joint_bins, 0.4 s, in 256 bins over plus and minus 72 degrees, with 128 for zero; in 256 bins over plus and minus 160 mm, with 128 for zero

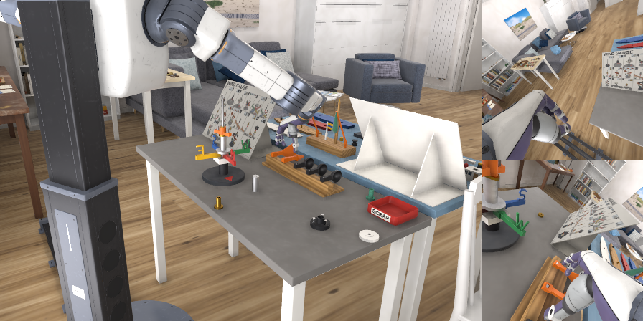R joints 44 39 -51 57 93 -58 -63, 610 -287 105, -3 2 -100, 50 87 0, 80, tips 17 -5 125, 20 101 125, 5 79 123, -10 40 66, -22 40 59. L joints 49 101 -26 128 85 -75 57, 419 402 513, 5 -13 -99, -94 -35 0, 0, tips 15 -38 125, 16 -56 126, 6 -44 74, -10 -40 66, -22 -39 59. Torso joints 809. Base. Camera -752 -812 598, 82 44 -36, 47 -88 0

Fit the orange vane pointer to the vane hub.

128 128 128 128 128 128 128 255 127 127 128 128 129 128 128 130 127 128 128 128 128 128 128 128 128 128 128 128 128 128 1 128 128 128 128 128 128 128 128 128 128 128 128 128 128 128 128 128 128 128
